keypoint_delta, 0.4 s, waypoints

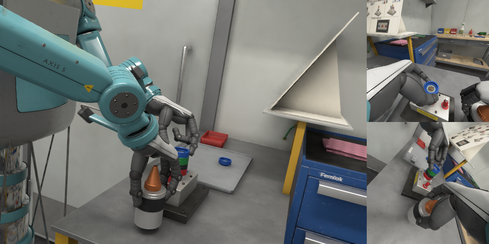R -20 278 544, 0 100 0, 70 0 71, 43, tips 16 16 124, 25 75 125, 6 75 125. L 26 224 669, 21 76 -62, -95 0 -31, 21, tips 15 -21 124, 16 -70 125, 6 -44 69. Base. Camera 347, 3 23 97, 99 -14 0

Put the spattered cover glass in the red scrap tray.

R500499500510500511489500490t502536489i497480495m499480493 L501484507517500506488500497t501486497i502514496m500500497 B500500500
